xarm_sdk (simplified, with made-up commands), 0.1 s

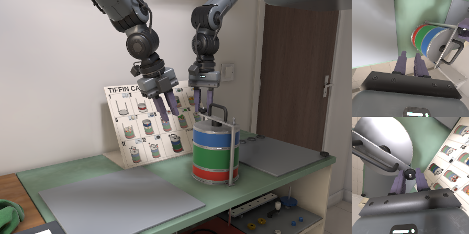R 385 6 208, 0 0 -100, 81 59 0, 29. L 323 190 223, -5 -37 -93, -13 -92 37, 24. Base. Camera -370 693 414, 78 -59 -23, -60 -80 1
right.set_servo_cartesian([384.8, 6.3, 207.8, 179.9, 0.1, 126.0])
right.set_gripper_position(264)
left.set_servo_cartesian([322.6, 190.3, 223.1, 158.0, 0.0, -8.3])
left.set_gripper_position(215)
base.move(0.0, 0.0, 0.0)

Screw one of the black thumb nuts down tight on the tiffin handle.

right.set_servo_cartesian([384.8, 6.3, 207.7, 179.9, 0.1, 101.0])
right.set_gripper_position(222)
left.set_servo_cartesian([322.7, 190.1, 223.1, 158.0, -0.1, -8.3])
